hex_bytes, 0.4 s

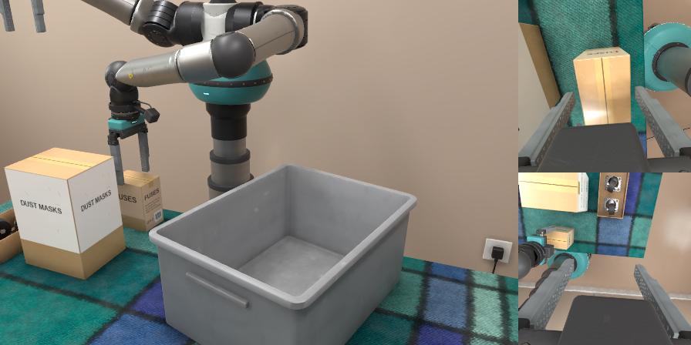R -505 78 1042, 0 100 0, -92 0 39, 80. L -303 412 1021, 0 100 0, 44 0 90, 80. Camera 1284, 0 38 93, 100 1 0

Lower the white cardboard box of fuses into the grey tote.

80080080080080080000080380087B800800800000
